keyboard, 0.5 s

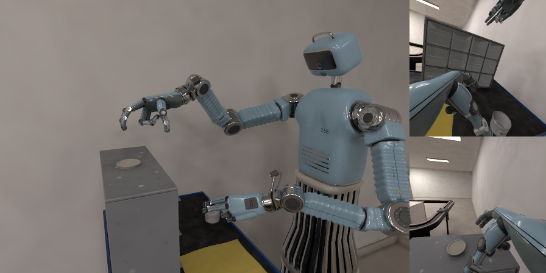R -186 155 791, -3 80 -61, -99 -10 -8, 108, tips 16 23 126, 26 155 128, 7 155 127, -9 63 72, -20 61 62. L 65 452 826, -26 59 77, 96 5 28, 108, tips 16 -23 127, 25 -155 127, 7 -155 128, -9 -63 71, -20 -61 63. Camera 564, 0 23 97, 100 0 0

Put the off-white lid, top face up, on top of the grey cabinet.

esc
